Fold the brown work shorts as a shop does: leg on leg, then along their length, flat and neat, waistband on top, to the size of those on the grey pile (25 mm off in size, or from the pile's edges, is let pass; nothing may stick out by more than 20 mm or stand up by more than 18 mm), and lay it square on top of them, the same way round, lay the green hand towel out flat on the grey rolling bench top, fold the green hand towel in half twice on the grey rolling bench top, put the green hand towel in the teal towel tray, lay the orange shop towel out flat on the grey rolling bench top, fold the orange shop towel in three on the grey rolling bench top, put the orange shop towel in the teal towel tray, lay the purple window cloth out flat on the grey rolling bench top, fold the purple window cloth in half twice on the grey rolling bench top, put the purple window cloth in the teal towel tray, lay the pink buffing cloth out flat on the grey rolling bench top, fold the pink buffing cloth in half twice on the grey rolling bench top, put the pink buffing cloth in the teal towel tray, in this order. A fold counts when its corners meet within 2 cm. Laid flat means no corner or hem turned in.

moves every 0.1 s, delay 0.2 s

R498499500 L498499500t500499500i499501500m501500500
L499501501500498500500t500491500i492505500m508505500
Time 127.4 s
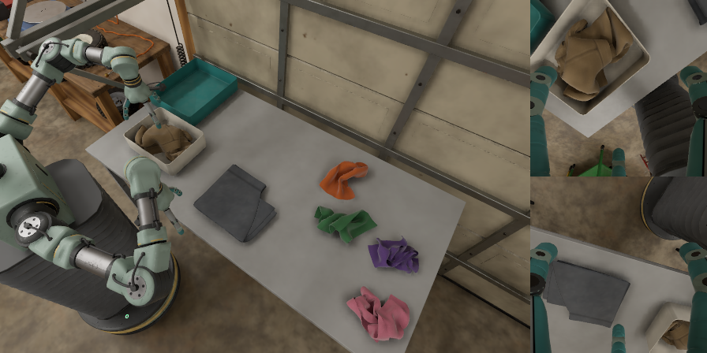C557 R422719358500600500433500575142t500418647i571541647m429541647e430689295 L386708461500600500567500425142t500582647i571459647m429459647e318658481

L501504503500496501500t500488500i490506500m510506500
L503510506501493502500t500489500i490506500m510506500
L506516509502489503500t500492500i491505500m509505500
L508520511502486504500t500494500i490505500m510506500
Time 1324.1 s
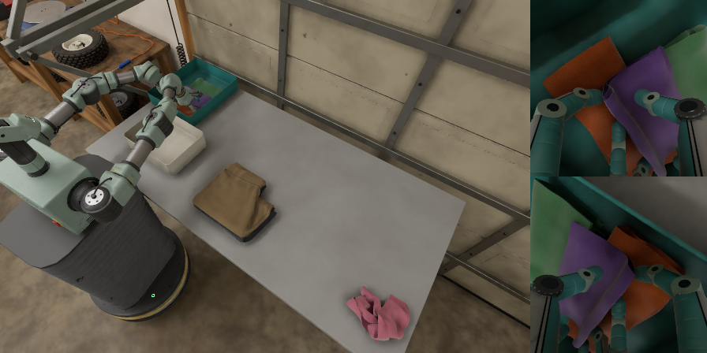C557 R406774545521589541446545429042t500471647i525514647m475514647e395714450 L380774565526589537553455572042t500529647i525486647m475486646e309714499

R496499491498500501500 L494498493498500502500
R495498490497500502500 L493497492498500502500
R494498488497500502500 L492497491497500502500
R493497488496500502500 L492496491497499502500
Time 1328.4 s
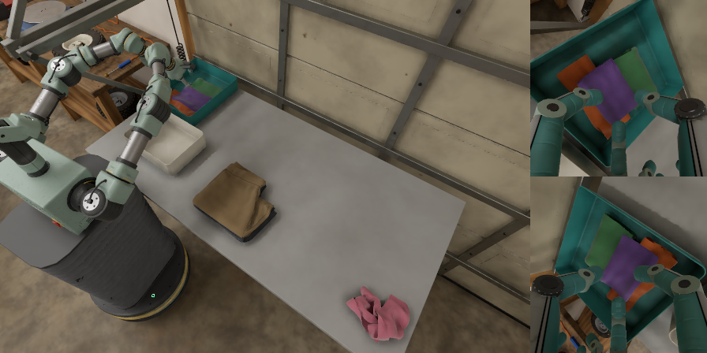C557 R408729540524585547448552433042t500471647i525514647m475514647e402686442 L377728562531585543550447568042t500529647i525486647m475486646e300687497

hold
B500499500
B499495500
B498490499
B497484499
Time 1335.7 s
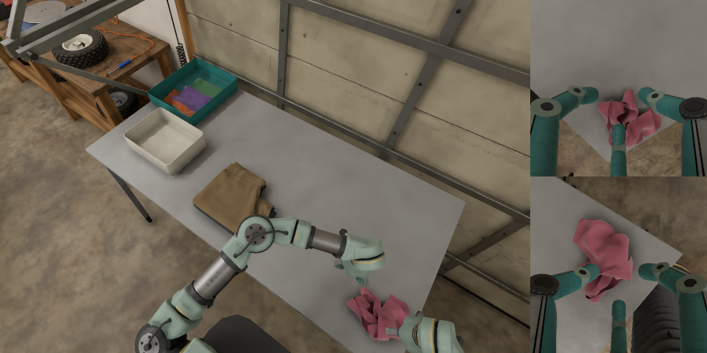C557 R606747274511598515441519421052t500466647i530517647m471517647e610687197 L573740321511598515559482579052t500534647i530483647m471483647e496680325

hold
hold
hold
R499498499
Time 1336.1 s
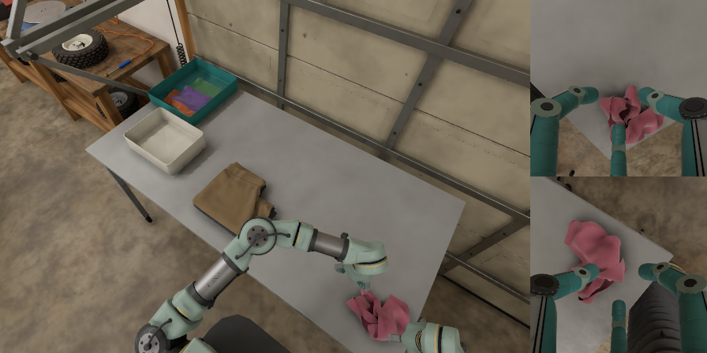C557 R606747272510599514441517421052t500466647i530517647m471517647e610688194 L573741319510598514559483579052t500534647i530483647m471483647e497681323

L498499501
hold
hold
hold
R500499499501499502500t500506500i496497500m505497500 L498498500
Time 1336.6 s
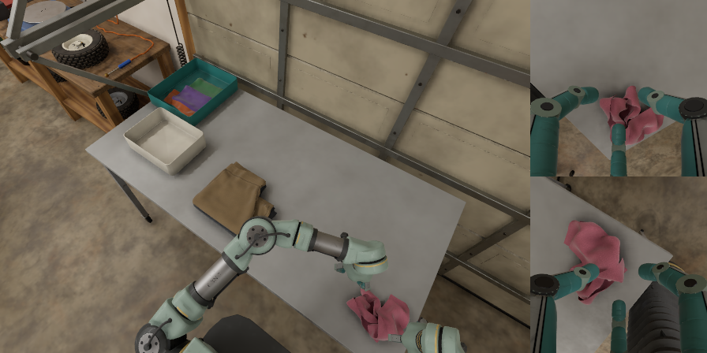C557 R606747272510599514441517421052t500466647i530517647m471517647e610688194 L573741319510598514559483579052t500534647i530483647m471483647e497681323

R503500497502498505500i495497500
R506501495503496508500t500506500m505497500
R508502494504495511500t500503499i497499499m503498499
R509504494505493514500t500506498i493496498m507496498
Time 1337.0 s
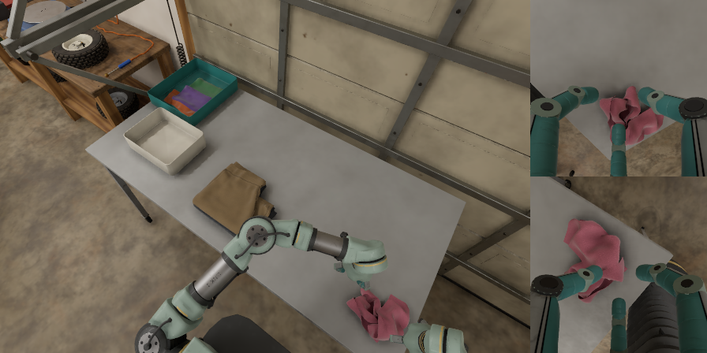C557 R607748271504599516442515420042t500472647i526515647m475515647e610691191 L573741319510598514559483579052t500534647i530483647m471483647e497681323

R509506494505493516500t500501500i498499500m501499500
R508508494505493516500 L498499500
R507509495505493516500
R506510495506493516500t500499500
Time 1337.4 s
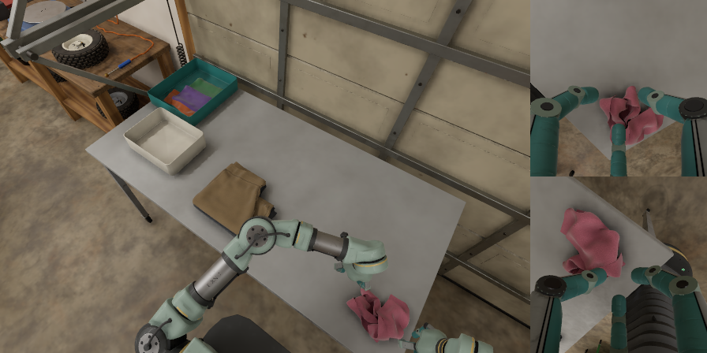C557 R611750269484597521447509416035t500475647i522513646m478513647e611696187 L573741319510598514559482579052t500534647i530483647m471483647e497681323

R505510496506493516500e503511502
R504511497506493516500
R503512498505492516500
R502513498505492517500
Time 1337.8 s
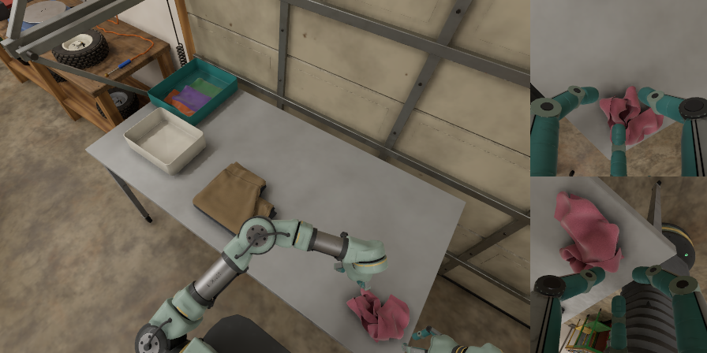C557 R612754268465591524452505412037t500474647i523513647m477513647e612700186 L573741319510598514559483579052t500534647i530483647m471483647e497681324

R501514498505493517500
R500514498505493517500
R500515498505493516500
R500516499505492516500
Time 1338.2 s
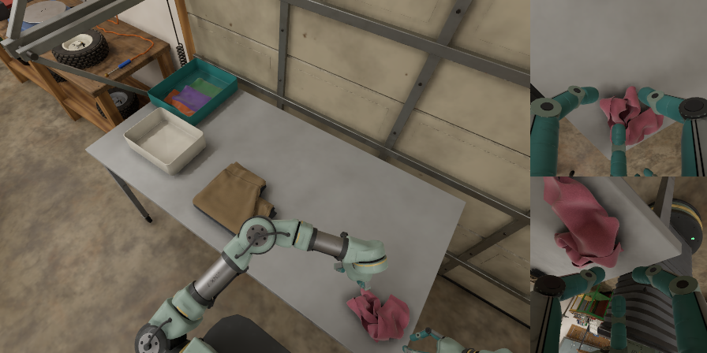C557 R613759267442578525461501408037t500474647i523513647m477513647e613706190 L573741319510598514559483579052t500534647i530483647m471483647e497680324

R499517500505493515500
R495518502504495510500
R491519503
R488518504
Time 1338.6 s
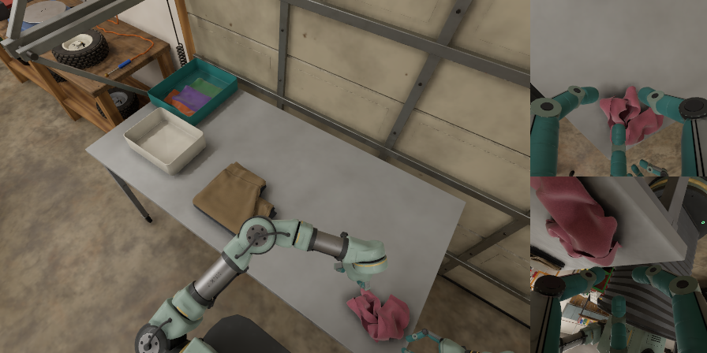C557 R613766267427564524469500405037t500474647i523513647m477513647e615712197 L573741319510598514559483579052t500534647i530483647m471483647e497680324

R488517504
R490513504
R492510503
R494505502
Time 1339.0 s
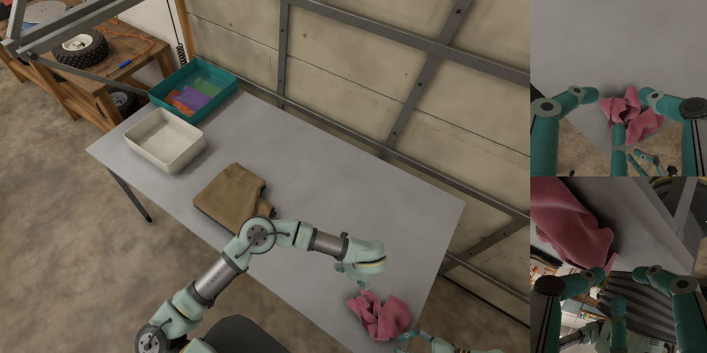C557 R609772269426563524470500405037t500474647i523513647m477513647e615715198 L573741319510598514559482579052t500534647i530483647m471483647e497680324

hold
hold
hold
hold
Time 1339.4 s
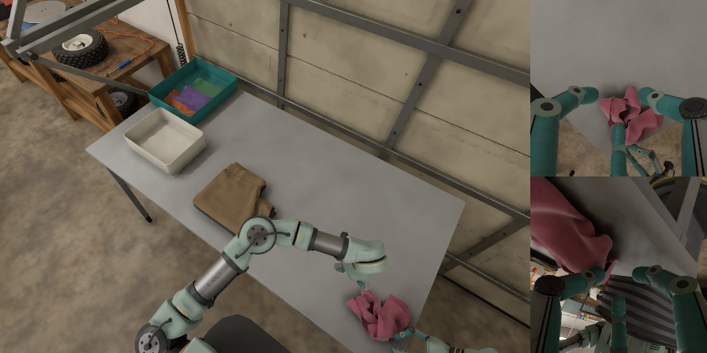C557 R608774269426563524470500405037t500474647i523513647m477513647e615715198 L573741319510598514559483579052t500534647i530483647m471483647e497680324

hold
R498498501
R498498502
hold
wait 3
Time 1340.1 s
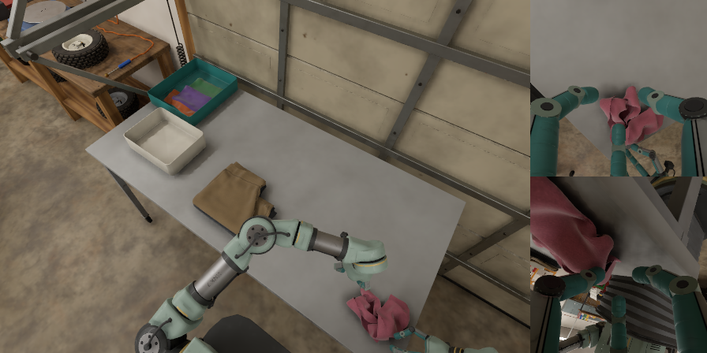C557 R608774270426563524470500405037t500474647i523513647m477513647e615715198 L573741319510598514559483579052t500534647i530483647m471483647e497680324

hold
R498499501
R497500501
R496501502
R495502502
R493503502500500501500
R492503503
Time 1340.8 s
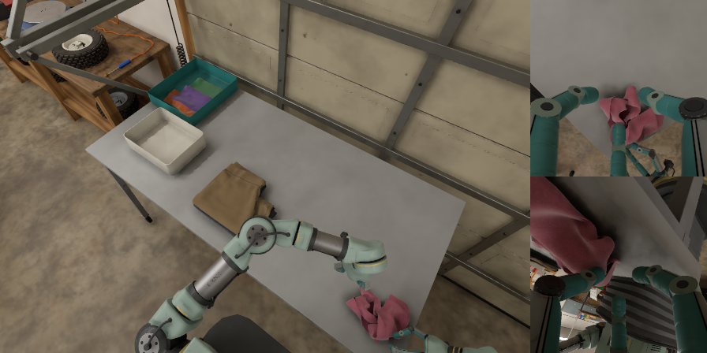C557 R607775271426563524470500405037t500474647i523513647m477513647e615716199 L573741319510598514559483579052t500534647i530483647m471483647e497680324

R491503503
R491502503
R491502502
R492500501
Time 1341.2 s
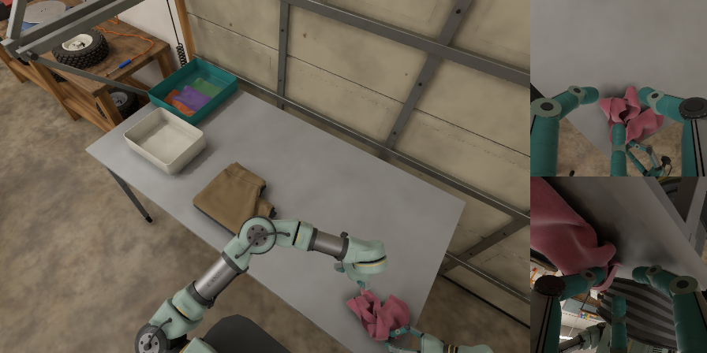C557 R605777272426562524470500405037t500474647i523513647m477513647e615717199 L573741319510598514559483579052t500534647i530483647m471483647e497680324

R493500500
R494498500
hold
R497498500
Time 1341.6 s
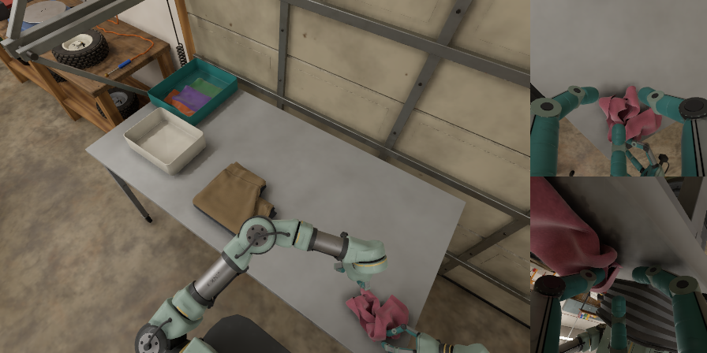C557 R603777272426562524470500405037t500474647i523513647m477513647e615717199 L573741319510598514559483579052t500534647i530483647m471483647e497680324

Re500497505 Le503503498
hold
hold
hold
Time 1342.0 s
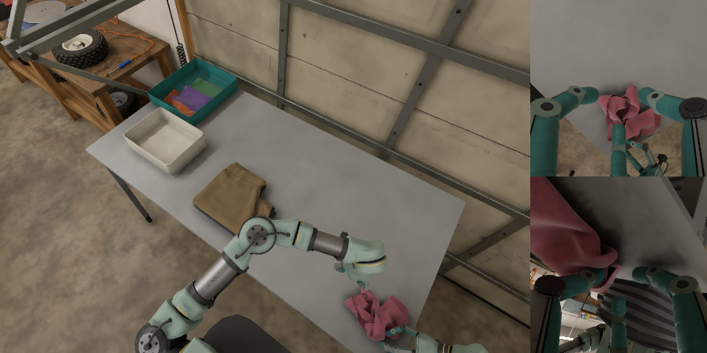C557 R602777272426562524470500405037t500474647i523513647m477513647e615717199 L573741319510598514559483579052t500534647i530483647m471483647e497680324

R497498500499501500500
R496499500497502500500
R494499499496503501500
R493500499495504501500
R491500499494505502500
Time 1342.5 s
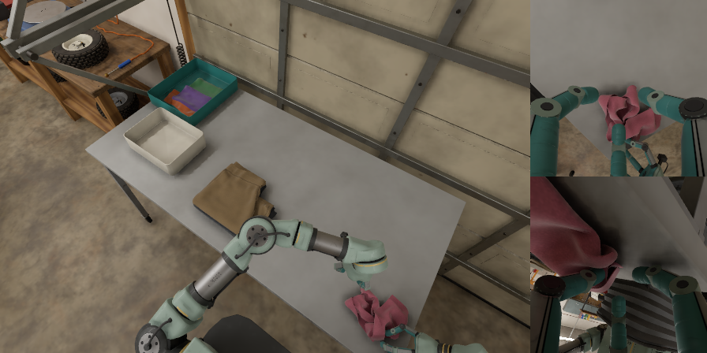C557 R602777272426563524469499405037t500474647i523513647m477513647e615716199 L573741319510598514559483579052t500534647i530483647m471483647e497680324

R491500500493506502500
R490499499494506502500
R490499499495505501500
R490499498495504501500
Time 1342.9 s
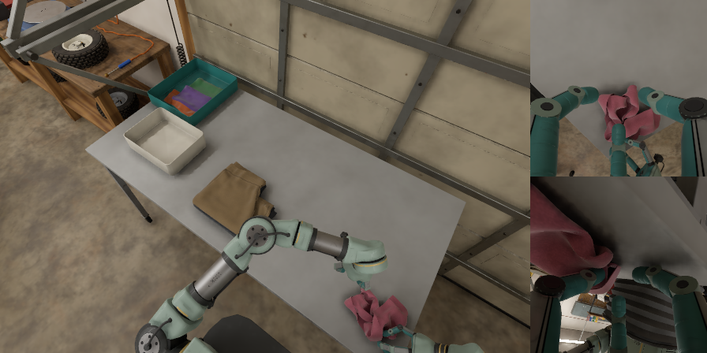C557 R599778272426563523462490408037t500474647i523513647m477513647e615716197 L573741319510598514559483579052t500534647i530483647m471483647e497681324

R491499499496503501500
R492499499497503501500
R493498500498502501500
hold
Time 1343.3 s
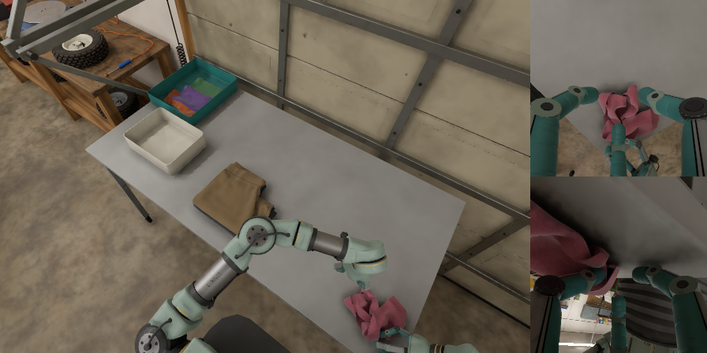C557 R596778272426563524458484411037t500474647i523513647m477513647e615716196 L573741319510598514559483579052t500534647i530483647m471483647e497681324

R497498500499500500500
hold
hold
L500504495499500501500t500504500i503498500m497498500
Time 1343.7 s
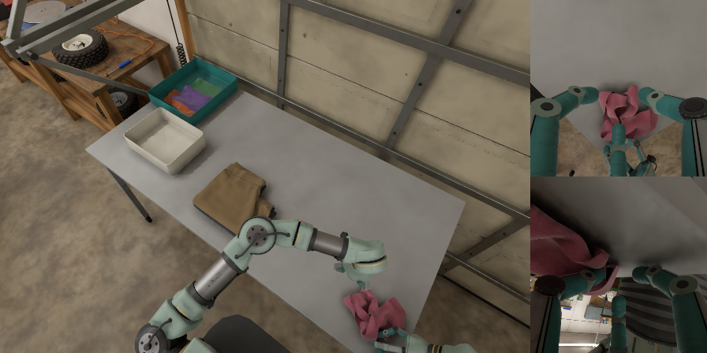C557 R595778272426563524457482412037t500474647i523513647m477513647e615716196 L573741319510598514559483579052t500534647i530483647m471483647e497681324

L502511489498500501500t500505500i504498500m495497500
L504520480496500502500
L506527474495499503500
L507533468494499504500
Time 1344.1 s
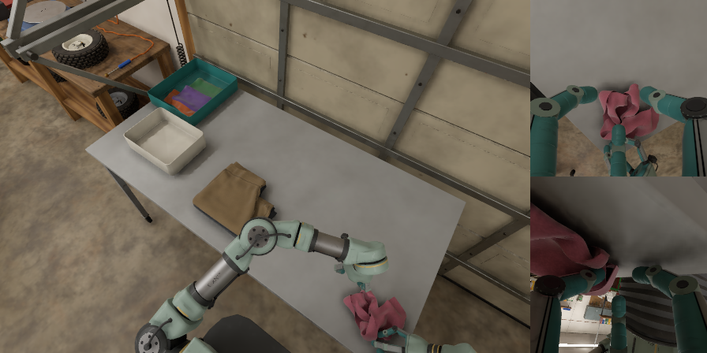C557 R595778272426563523457482411037t500474647i523513647m477513647e615715196 L574744317509599513559484579059t500538647i532481647m468481647e499683323

L508537466494499504500
L508536466494500504500
L507532469495500504500
L506524475496500503500
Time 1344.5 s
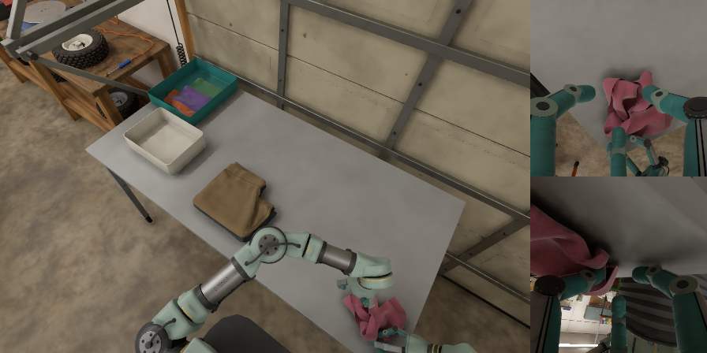C557 R595778272426563523457482411037t500474647i523513647m477513647e615715196 L577754307505600506559492581062t500539647i533481647m466480647e505689320

L505517482497499502500
L503509490
L500503495499500500500
hold
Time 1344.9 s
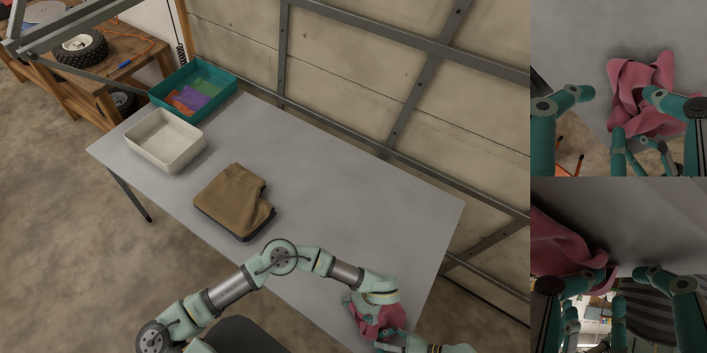C557 R595778272426563523457482411037t500474647i523513647m477513647e615715196 L580765297500600500558500581062t500539647i533481647m466480647e512698314

L498498500
hold
L498499500
L498501500
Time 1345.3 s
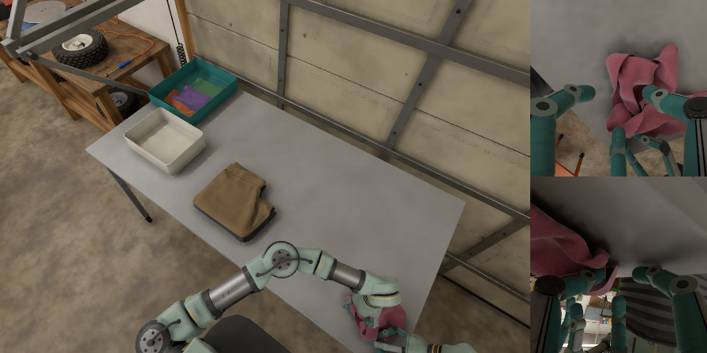C557 R595778272426563523457482411037t500474647i523513647m477513647e615715196 L580766296500600500559500581062t500539647i533481647m466480647e512698314

L498503500
L498505500
L498506500
L498506500
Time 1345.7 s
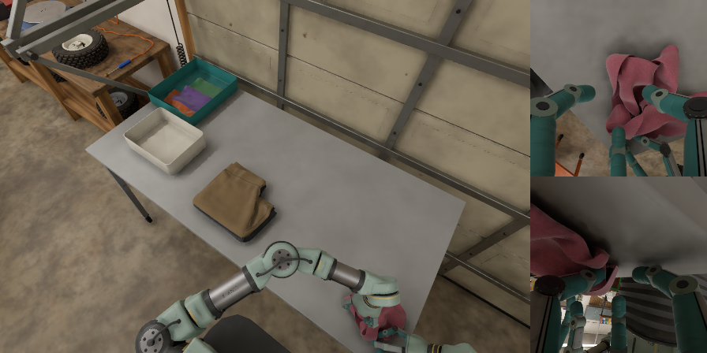C557 R595778272426563523457482411037t500474647i523513647m477513647e615715196 L580767296500600500558500581062t500539647i533481647m466480647e512699314

L498506499
L498505499
L498505499
L498505499
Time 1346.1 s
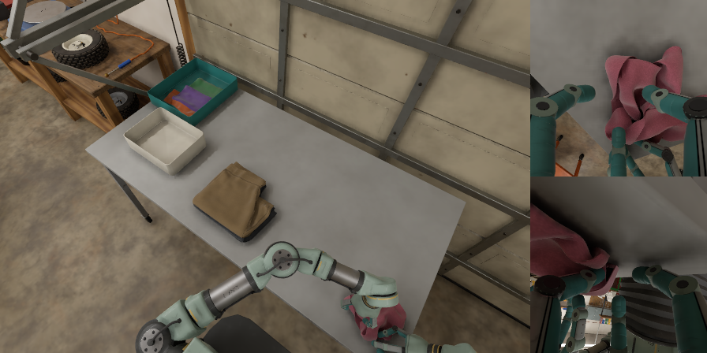C557 R595778272426563523457482411037t500474647i523513647m477513647e615715196 L580770296500600500558500581062t500539647i533481647m466480647e512701314

L498505499
L498505499
L498505499
L498506499
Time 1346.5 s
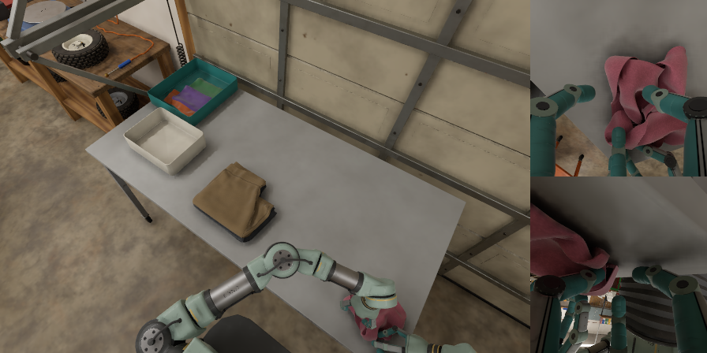C557 R595778272426563523457482411037t500474647i523513647m477513647e615715196 L580772296500600500558500581062t500539647i533481647m466480647e512702314

L498506499
L498506499
L499506499
L499506500
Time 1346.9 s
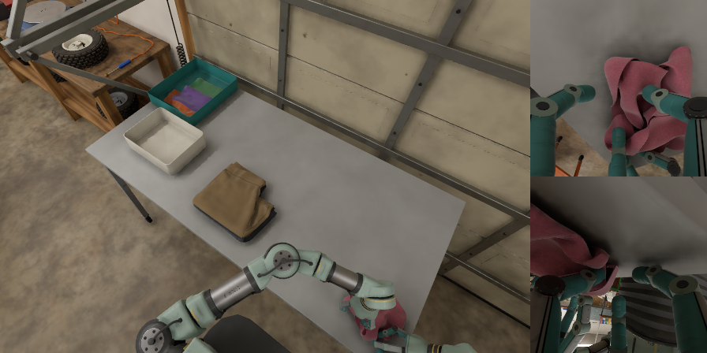C557 R595778272426563523457482411037t500474647i523513647m477513647e615715196 L580775296500600500558500581062t500539647i533481647m466480647e512704314

L499505500
L499505499
L500504498
hold
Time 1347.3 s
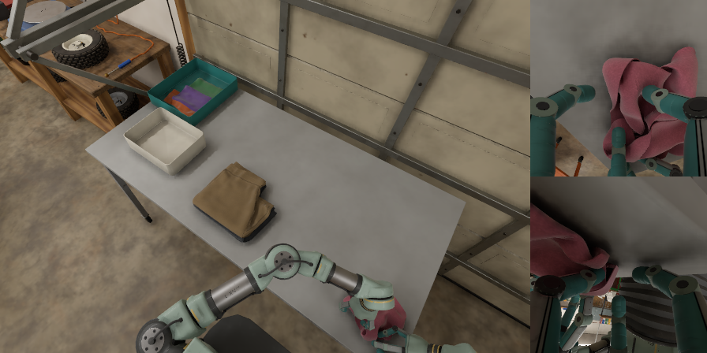C557 R595778272426563523457482411037t500474647i523513647m477513647e615715196 L580777296500600500559500581062t500539647i533481647m466480647e513705314

L499500500
hold
L498499500
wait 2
L498499500
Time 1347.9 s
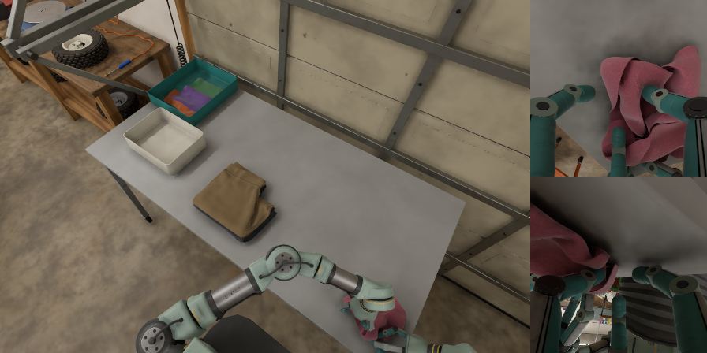C557 R595778272426563523457482411037t500474647i523513647m477513647e615715196 L581778296500600500559500581062t500539647i533481647m466480647e513706314

L498500501
L498502501
L498503500
L498503500
L498502500
L498502500
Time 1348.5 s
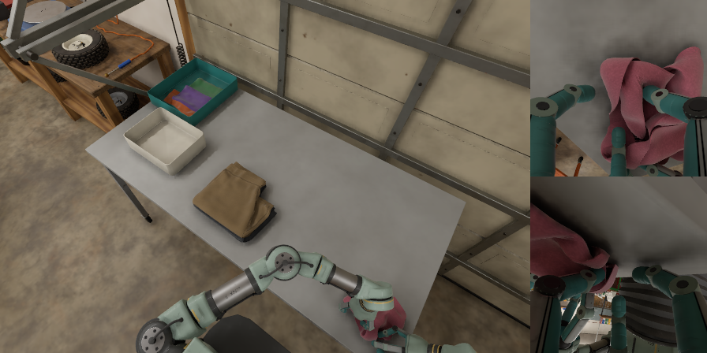C557 R595778272426563523457482411037t500474647i523513647m477513647e615715196 L581779296500600500558500581062t500539647i533481647m466480647e513707314

L498502500
hold
hold
hold
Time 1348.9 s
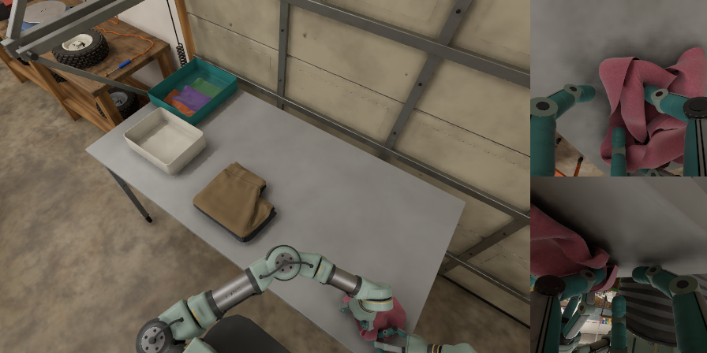C557 R595778272426563523457482411037t500474647i523513647m477513647e615715196 L581780296500600500558500581062t500539647i533481647m466480647e513708314

R497498500
R496498500
R494499499
R493499499
R491499499
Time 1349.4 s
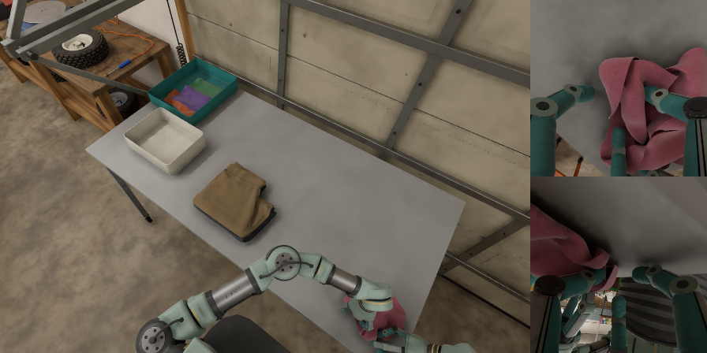C557 R595778272426563523457482411037t500474647i523513647m477513647e615715196 L581781296500600500558500581062t500539647i533481647m466480647e513708314

R489498500
R489498500
R490499500
R492499499
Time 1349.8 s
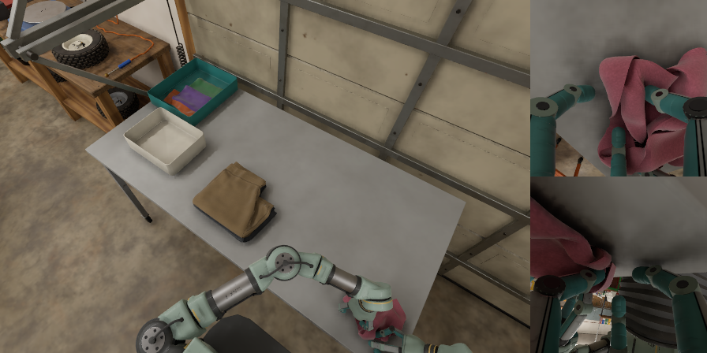C557 R592778271426563523457482411037t500474647i523513647m477513647e615716194 L581781296500600500558500581062t500539647i533481647m466480647e513708314

R494499499
hold
hold
hold
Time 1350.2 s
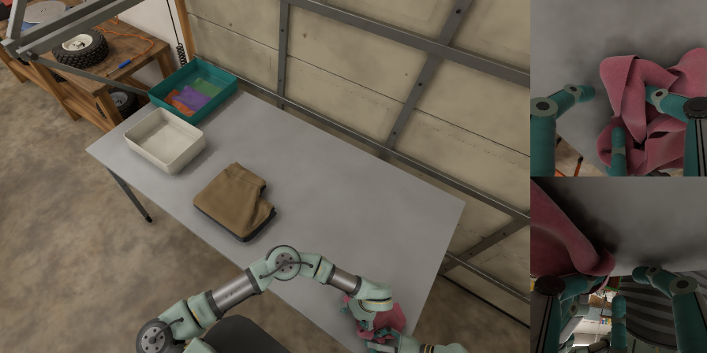C557 R590778271426563523457482411037t500474647i523513647m477513647e615716194 L581781296500600500559500581062t500539647i533481647m466480647e513708314

R497498500
R495498500
R494498500
R493498500
R492498499t500499500 Lm501500500
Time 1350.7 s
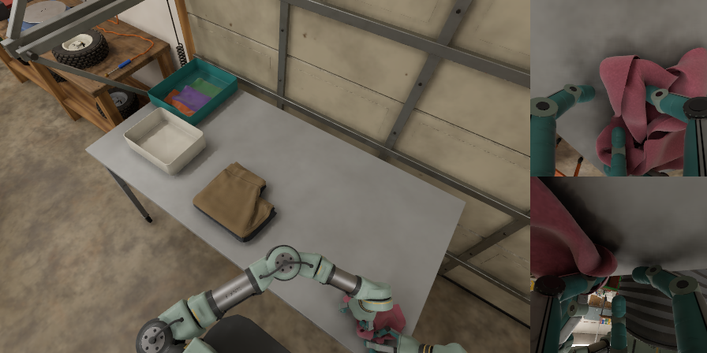C557 R589778271426563523457482411037t500474647i523513647m477513647e615716194 L581781296500600500559500581062t500539647i533481647m466480647e513708314

R490499498
R490499498
R491498499 Lm500501500
R493497499 Lm499501500
